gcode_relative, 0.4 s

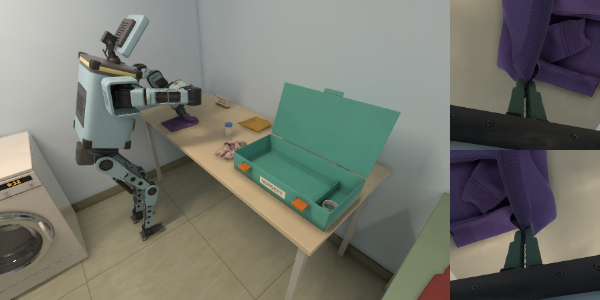R 451 -59 905, 33 0 -94, 94 0 33, 4. L 451 94 907, 34 0 -94, -94 1 -34, 5. Base. Camera -215 -1408 1547, 51 67 -55, 79 -62 -2

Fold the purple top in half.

T1 G91 G1 X-24.8 Y-0.2 Z-26.5 A-0.1 B-8.2 C-0.1 S5.6
T2 G91 G1 X-24.1 Y0.4 Z-26.5 A-0.1 B-8.5 C0.0 S2.3
